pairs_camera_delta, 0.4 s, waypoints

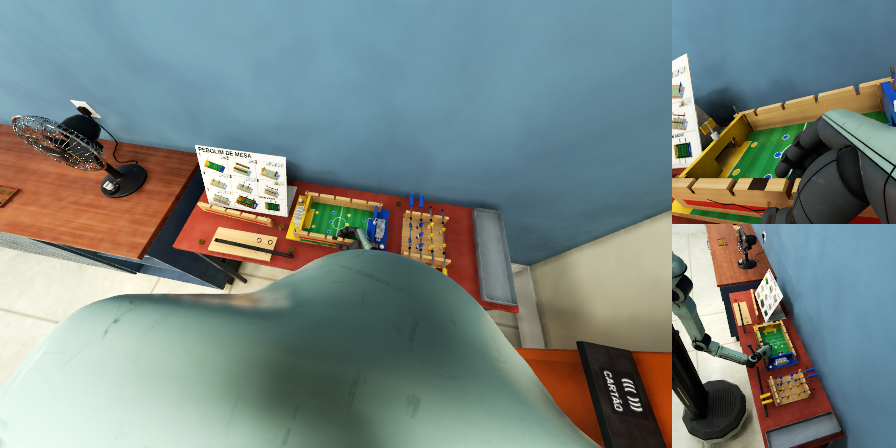R 21 72 1008, -83 12 55, 18 -87 46, 36, tips 19 29 149, 27 83 150, 5 83 150, -16 84 145. Base. Head 20 62. Camera 985, 0 -47 -88

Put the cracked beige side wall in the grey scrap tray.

position x=+1 y=+0 z=+1 rotation rx=+0.0 ry=+0.1 rz=+0.0 grip=+1 thumb thumb_x=+0 thumb_y=+0 thumb_z=+0 index index_x=+0 index_y=-1 index_z=+0 middle middle_x=+0 middle_y=+0 middle_z=+0 ring ring_x=+0 ring_y=-1 ring_z=+0 | base forward=+0 left=+0 turn_left=+0.0
